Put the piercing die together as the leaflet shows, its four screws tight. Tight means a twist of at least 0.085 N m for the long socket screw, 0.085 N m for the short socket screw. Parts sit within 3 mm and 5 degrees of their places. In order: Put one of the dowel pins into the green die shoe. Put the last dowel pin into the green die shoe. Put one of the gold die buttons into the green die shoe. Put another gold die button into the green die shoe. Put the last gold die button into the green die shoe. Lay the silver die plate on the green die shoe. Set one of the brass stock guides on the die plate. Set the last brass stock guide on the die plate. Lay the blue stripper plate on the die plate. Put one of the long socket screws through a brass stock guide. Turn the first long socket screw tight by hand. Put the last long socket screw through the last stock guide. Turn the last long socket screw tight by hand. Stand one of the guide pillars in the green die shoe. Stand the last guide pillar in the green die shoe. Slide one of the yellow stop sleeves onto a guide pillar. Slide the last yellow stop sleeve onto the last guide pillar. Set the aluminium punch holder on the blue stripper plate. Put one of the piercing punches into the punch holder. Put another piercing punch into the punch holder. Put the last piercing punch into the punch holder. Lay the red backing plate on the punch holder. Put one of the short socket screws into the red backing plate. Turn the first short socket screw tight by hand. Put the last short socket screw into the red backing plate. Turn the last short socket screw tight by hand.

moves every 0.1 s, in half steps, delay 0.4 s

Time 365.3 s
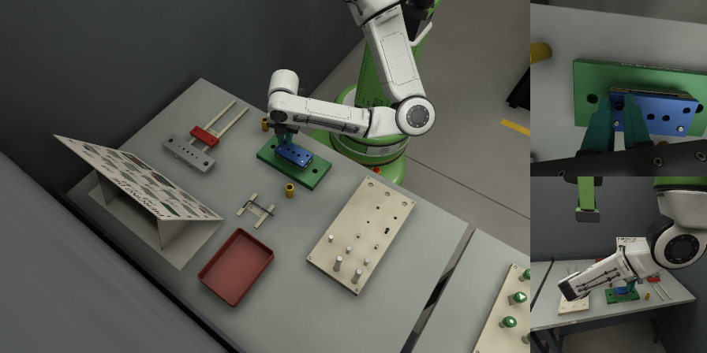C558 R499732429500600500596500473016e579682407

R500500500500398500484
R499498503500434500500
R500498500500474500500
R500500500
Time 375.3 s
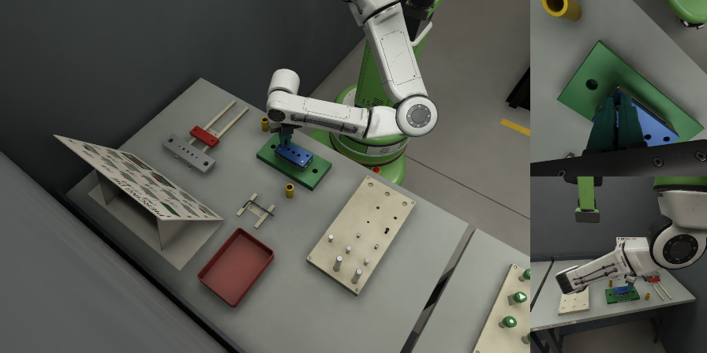C558 R499732429499600500600501500008e577673399

R498500501500608500500
R498500501500608500500
R498500501498604501500
R497500502498580501500
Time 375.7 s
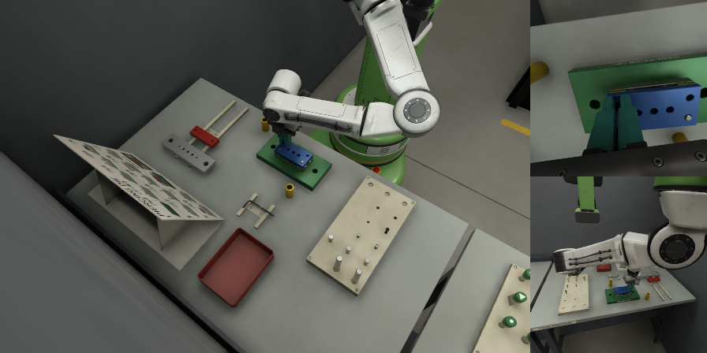C558 R500732429500600500576500435008e573663392

R497500502500552500500e474468488
R497500502501538502500
R497500502501536502500
R498500504501536502500
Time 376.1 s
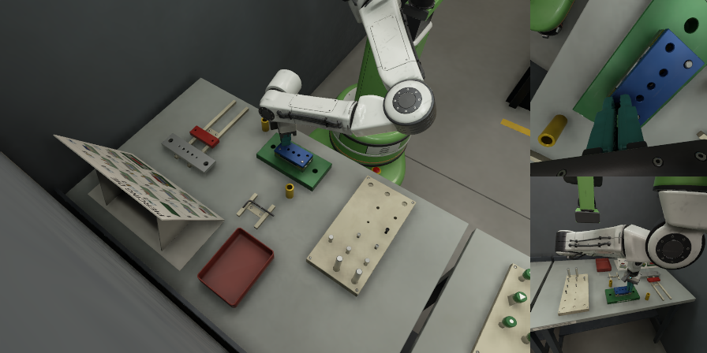C558 R500732429500600500505500400008e563647383

R498500504501540502500
R498500504501564502500
R498500504500592500500e453450488
R498500504500606500500
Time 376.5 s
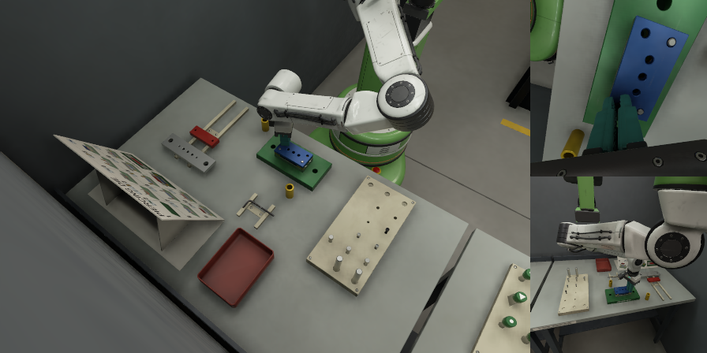C558 R500732428500600500476500403008e560642382

R498500504503608501500
R499500505503608501500
R499500505500610500500e439448499
R499500505500610500500
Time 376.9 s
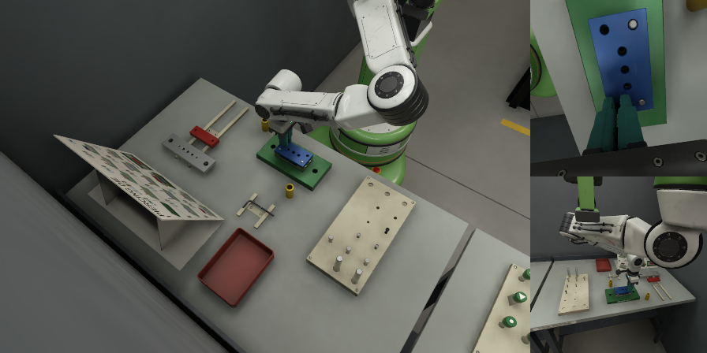C558 R500732428500600499425500434008e551632380

R499500505503608501500e472476503
R500500504503608501500e501502502
R500500504500608500500e509512499
R501500506500608500500e506508499
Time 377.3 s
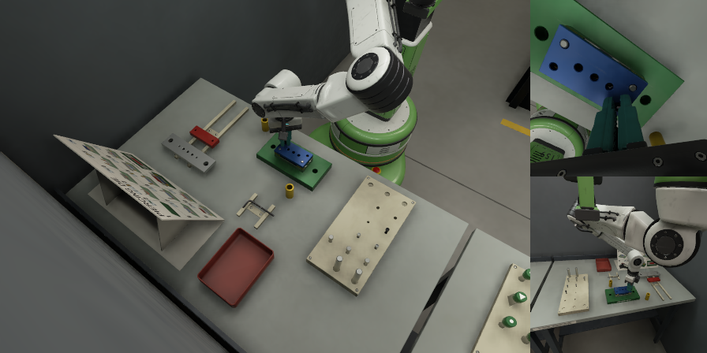C558 R499732428500600499400500499008e543623379

R501500506502608499500e497498499
R500500504502610499500e496498500
R502500503502602499510e504504500
R502500503502564499508e509510499
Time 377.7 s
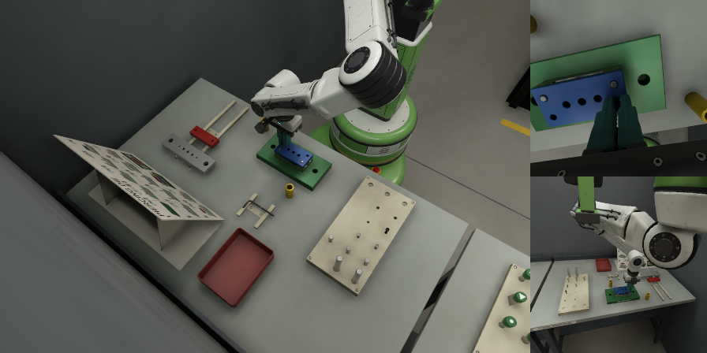C558 R499732428500600499430501571008e539620380

hold
hold
hold
R500500500500500500500
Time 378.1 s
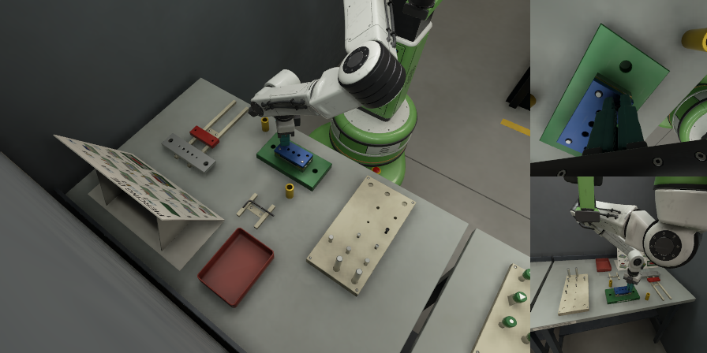C558 R499732429500600499497501600008e539620380

R500500500500492500500
R500500500500456500500
R500500500500416500500
R501500502500396500500
R500500500500392500500
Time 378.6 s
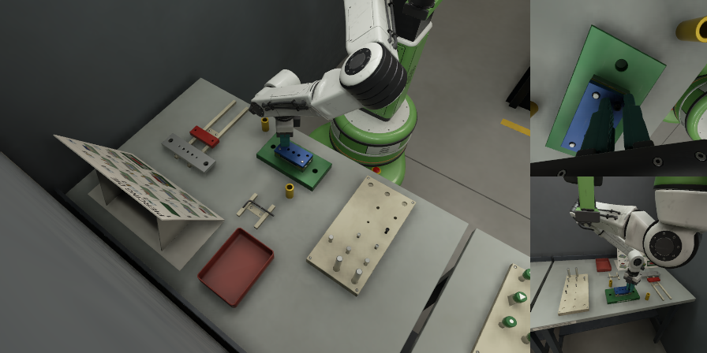C558 R499733429500600500501500600016e540621380

R500498500500392500500
R500500500498392501500
R500500500498392501500
R500500500500392500500
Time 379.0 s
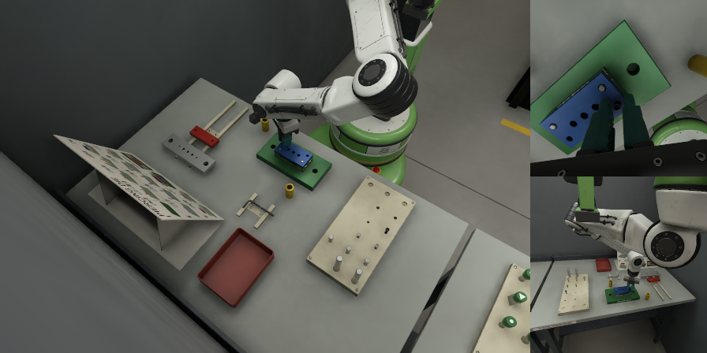C558 R499733429500600500452500587016e548629379

R500500500500392500500
R501500502500392500500
R499500503500392500500
R500500500500392500500
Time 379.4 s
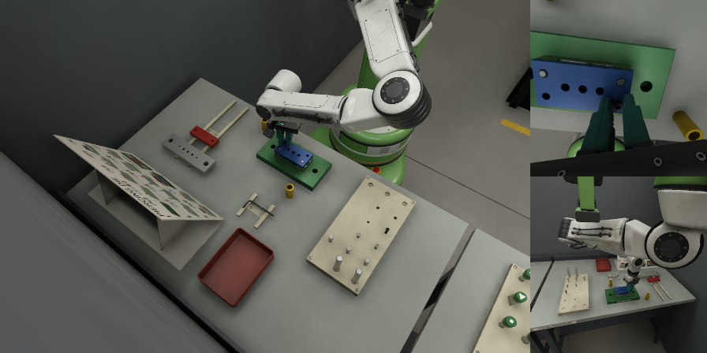C558 R499733429500600500401500516016e562644383

R500500500499392498500
R500498500499392498500
R500500500500392500500
R500500500500392500500
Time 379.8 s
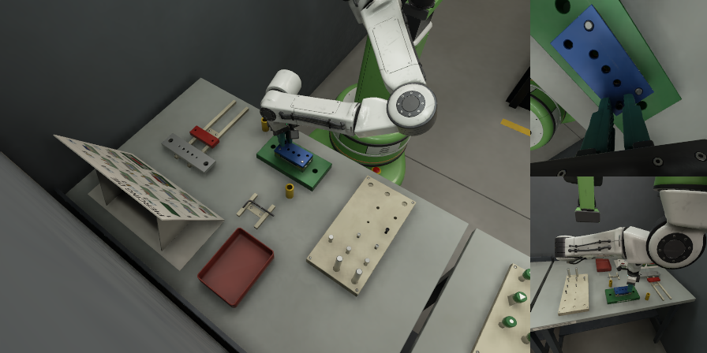C558 R499733429499600500420500440016e571658389

R498500501500392500500
R499500503500392500500
R501500502500392500500e509548542
R500500500500392500500e502518515
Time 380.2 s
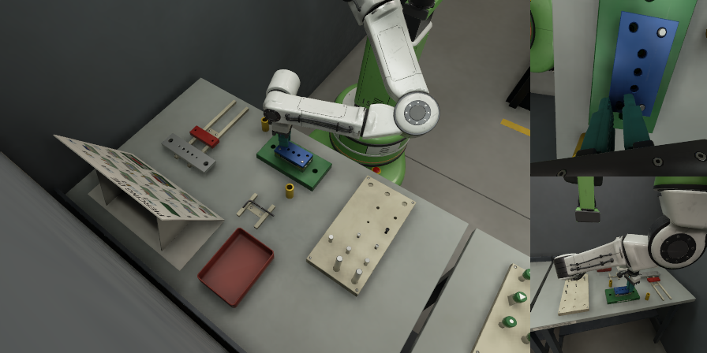C558 R499733429500600500488500401016e577673398

R499498498499392498500e497500499
R500498500499392498500e497494495
R501500502500392500500e500504504
R500500500500392500500e503508505
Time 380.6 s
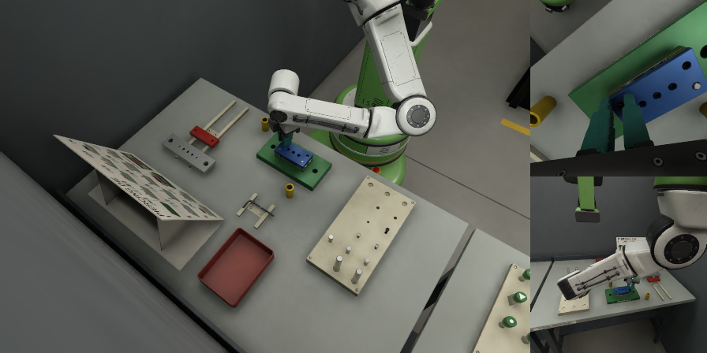C558 R499733429500600500556501417016e579682406

R500500500500392500500e501502502
R500500500500392500500e501502502
R500500500500392500500e503506505
R500498500500398500484e503522521
